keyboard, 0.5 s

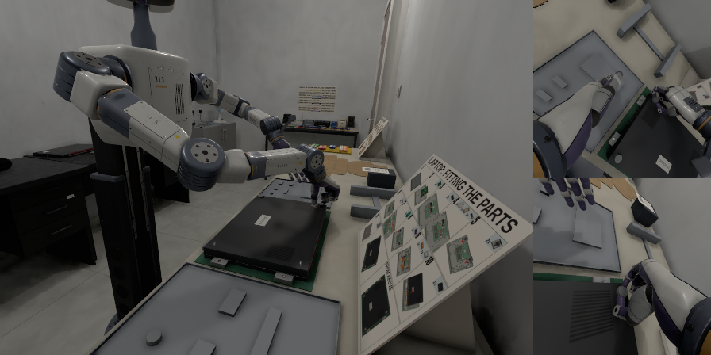R 198 361 826, 2 100 2, 75 -2 66, 9, tips 16 30 107, 18 63 108, 6 45 70, -10 42 62, -21 40 56. L 105 270 966, 1 50 -86, -70 -61 -37, 30, tips 56 -104 74, 27 -143 97, 4 -154 102, -18 -145 97, -40 -123 85. Base. Camera 380, 1 30 95, 100 -3 0

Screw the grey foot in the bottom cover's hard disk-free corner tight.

R> z2 thumb -12 0 0 index 12 0 1 L> x1
